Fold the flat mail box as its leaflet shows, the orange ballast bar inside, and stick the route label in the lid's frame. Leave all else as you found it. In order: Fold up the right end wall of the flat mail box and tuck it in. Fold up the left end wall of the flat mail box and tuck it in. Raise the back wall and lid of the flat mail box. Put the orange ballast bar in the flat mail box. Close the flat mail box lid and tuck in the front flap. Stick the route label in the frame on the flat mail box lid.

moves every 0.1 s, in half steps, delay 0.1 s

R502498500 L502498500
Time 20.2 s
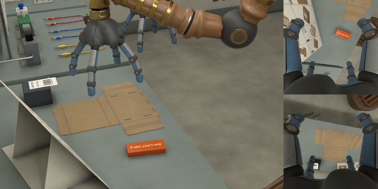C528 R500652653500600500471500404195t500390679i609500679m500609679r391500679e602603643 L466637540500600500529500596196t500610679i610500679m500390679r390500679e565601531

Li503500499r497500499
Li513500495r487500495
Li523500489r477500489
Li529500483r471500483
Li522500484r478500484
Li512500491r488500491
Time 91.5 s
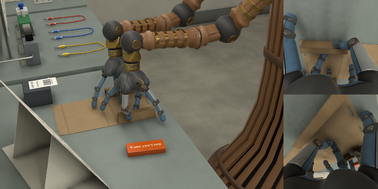C528 R471707627507597476530475408000t500497677i616500677m500509680r385500677e542648714 L483705594496599489463488408027t500525678i626500671m501478677r374500671e580642645

Lt500497499i499500501m500502499r501500501
Li497500502r503500502
L500504504502496498500t500496499i495500503m500503499r505500503
L500502500504488498500i495500503m499503499r506500503
L500500498504484498500t500496498i495500502r505500503
L502500496504482498500t500497499m499501500
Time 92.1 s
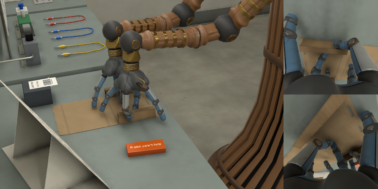C528 R471707627507597476530475408000t500497677i616500677m500509680r385500677e542648714 L482705594497599490469489405025t500524678i623500674m500480677r377500673e579641645

L504500496504480500500t500498499i501500500m500499500r499500500
L504498494504480500500i504500498m501500500r497500498
L502496494504480498500i506500497r494500497
L502498496504480498500i507500496r493500496
L502496496502478500500t500503502i519500487m500496502r478500485e486484505
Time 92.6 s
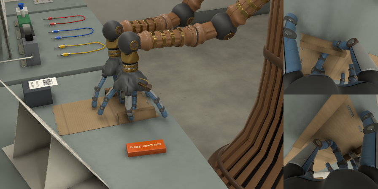C528 R471707627507597476530475408000t500497677i616500677m500509680r385500677e542648714 L483705593500600493488493401024t500522677i626500672m500478677r374500672e576639646

R502498500500500500500 L502498500500500500500i516500489
Li514500489m500496501r488500490
L504502498m500499500r496500496
Lr497500497
Li503500497m500501500r497500497
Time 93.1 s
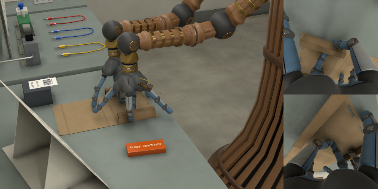C528 R471707627507597476530475408000t500496677i616500677m500509680r385500677e542648714 L483705593500600493490493401031t500525679i644500660m500474679r358500661e576638646

hold
R504504498 L502498498500494500500r497500497
R504508500 L502498498500484500500r497500497
R506512500502500500500 L502496498500480502500r497500497
R508516500 L502496496500478502500
R508518500 L502498496502474500500r497500497
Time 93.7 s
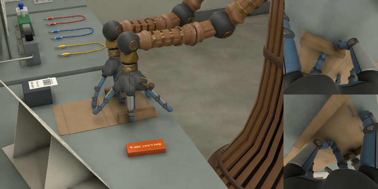C528 R471707627507597476530475408000t500497677i616500677m500509680r385500677e542648714 L483704593500600493500493400031t500525679i644500660m500475679r360500663e575637647

L502498496502470500500r497500497
R508508500 L502496496502468500500r497500497
R506492500 L502494498502470500500
R504468500 L502496498500478500500r495500496
R502442502
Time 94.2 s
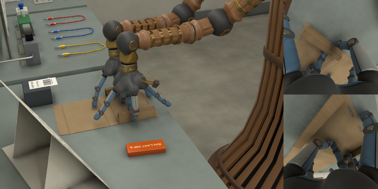C528 R471707627507597477530476408000t500496677i616500677m500509680r385500677e542648714 L483704592501600495528495404031t500525679i644500660m500475679r363500665e573635648

R502448502 Lr494500495
R502476502 Lr495500496
R502496500 Lr495500496
hold
hold
